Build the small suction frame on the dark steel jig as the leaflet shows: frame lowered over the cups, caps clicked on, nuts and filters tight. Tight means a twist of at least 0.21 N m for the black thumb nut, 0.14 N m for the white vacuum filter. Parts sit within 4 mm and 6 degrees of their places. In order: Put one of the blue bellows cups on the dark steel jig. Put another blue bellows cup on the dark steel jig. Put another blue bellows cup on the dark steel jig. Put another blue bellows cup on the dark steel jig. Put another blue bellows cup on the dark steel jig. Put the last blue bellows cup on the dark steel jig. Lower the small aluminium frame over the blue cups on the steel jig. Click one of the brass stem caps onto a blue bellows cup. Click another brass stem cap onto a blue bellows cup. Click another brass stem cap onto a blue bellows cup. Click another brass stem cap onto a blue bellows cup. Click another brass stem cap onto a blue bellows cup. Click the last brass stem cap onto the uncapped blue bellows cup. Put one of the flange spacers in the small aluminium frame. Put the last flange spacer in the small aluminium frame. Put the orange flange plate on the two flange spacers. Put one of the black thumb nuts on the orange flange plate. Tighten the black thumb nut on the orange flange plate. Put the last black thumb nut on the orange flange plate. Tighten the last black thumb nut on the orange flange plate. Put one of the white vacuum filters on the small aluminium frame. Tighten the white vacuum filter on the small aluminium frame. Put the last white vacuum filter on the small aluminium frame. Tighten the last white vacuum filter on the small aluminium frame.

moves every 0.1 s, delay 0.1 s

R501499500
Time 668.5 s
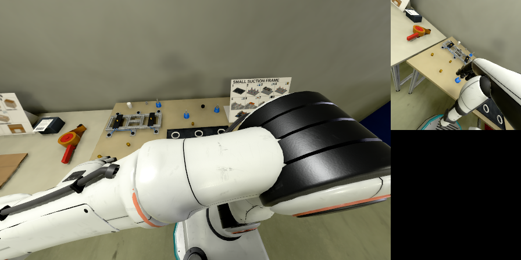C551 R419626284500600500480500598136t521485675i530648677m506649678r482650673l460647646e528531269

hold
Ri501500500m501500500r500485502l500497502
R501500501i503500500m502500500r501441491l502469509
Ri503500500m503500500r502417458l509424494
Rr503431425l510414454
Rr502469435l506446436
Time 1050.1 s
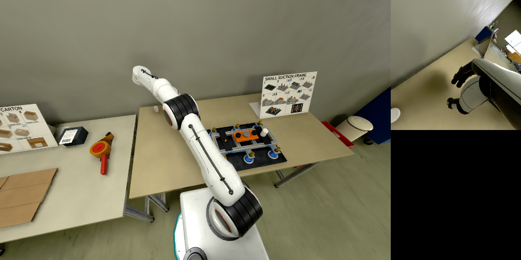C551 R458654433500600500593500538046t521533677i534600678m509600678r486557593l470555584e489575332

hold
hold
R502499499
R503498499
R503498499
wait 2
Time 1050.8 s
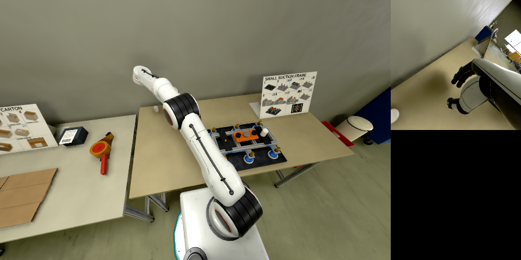C551 R458654433500600500593500538046t521533677i534600678m509600678r486557593l470555584e490575332

R487500505500492500500
R474502511500484500500
R468503512500481500500
R469504512501481500500
R469503512501481501500
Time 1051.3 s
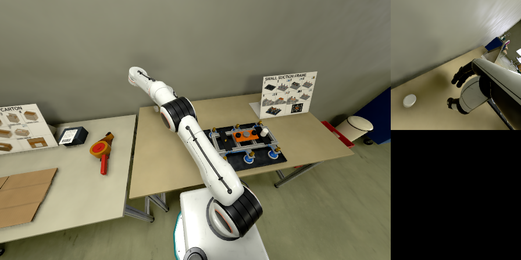C551 R448655437501600499582500558046t521533677i534600678m509600678r486557593l470555584e487579333

R468504513501481501500
R468504514501481501500
R468504514501481502500
R469505513501481502500
R471507512501482501500
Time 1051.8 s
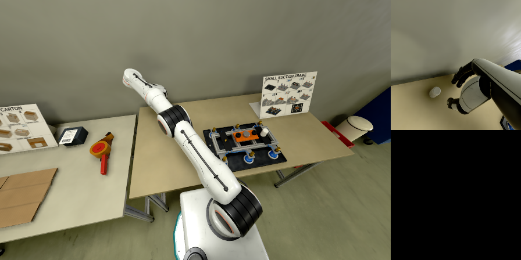C551 R430658445501600499556500583046t521533677i534600678m509600678r486557593l470555584e482590334

R479509509501485501500
R487509506501489502500
R494504503501494502500
hold
hold
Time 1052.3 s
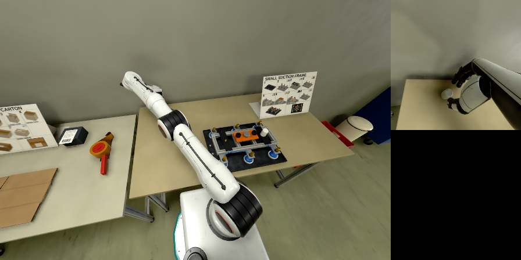C551 R422662448500600500538500593046t521533677i534600678m509600678r486557593l470555584e480597336

hold
R501511500
R500522500t501503500i500498500m500497500
R500524499t501505500i500496500m500495500
R500515499i500496500m500495500
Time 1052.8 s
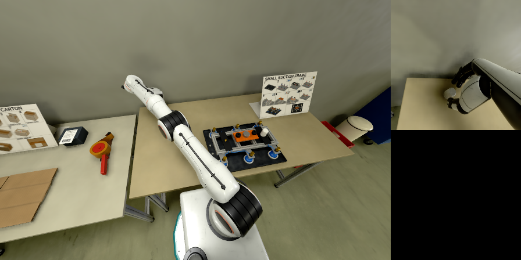C551 R421668448500600500538500592043t521534677i534599678m509598678r486557593l470555584e480598336

R501505499t500504500i500496500m500495500
Rt500504500i500496500m500495500
Rt500504500i500496500m500495500
Rt500504500i500496500m500495500
Rt500504500i500496500m500495500
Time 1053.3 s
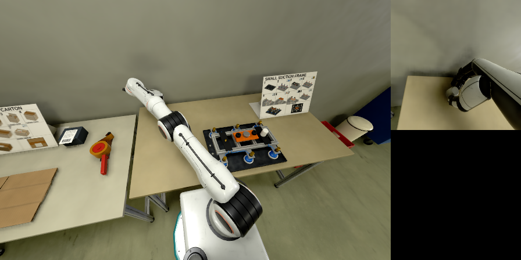C551 R421671448500600500538500592029t522541677i534592678m509590678r486557593l470555584e480599336

Rt499499500i500496500m500499500
Ri500495500m500501500
Ri500495500
R502498498i500498500
R503492497t501508498i499499499m500496498r499500499l501500499
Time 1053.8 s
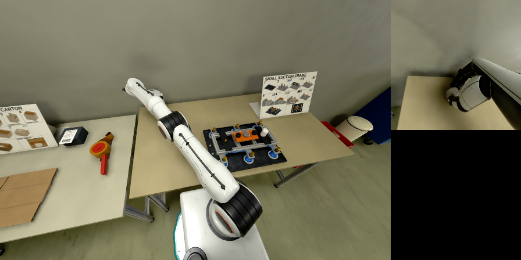C551 R421671448500600500538500592027t521540677i534586678m509590678r486557593l470555584e480598336

R505485496t502514497i499497499m500493498r500500496l501501496
R512485492t501511498m500495499r500500496
R520490488t501511497i499495498m500494498r500500496l501501496
R525492487t501513497i499493498m499493497r500500496l501501497
R531493484t501515496i499492497m499492496r500501496l501501497
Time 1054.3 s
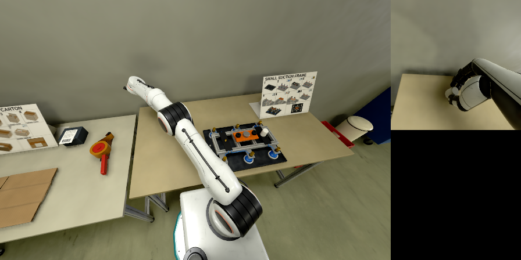C551 R429666444500600500538500593023t522543676i533587678m509588678r486557588l470557579e485581332

R537495480t501517496m499492497r500501496l500501497
R541496478t501517495i499491497m500491497r499501496l500500497
R541496479m500492497r499501496l500501497
R534497482r499501497l500501497
R523497486
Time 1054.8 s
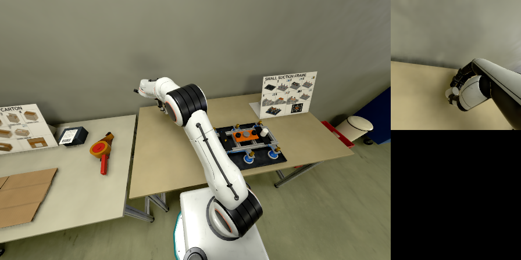C551 R447664435499600501538500593023t522544676i534587678m509588678r486558582l469558575e495562325

R512498491r500502498l500501498
R505499497
hold
Rr499502499
hold
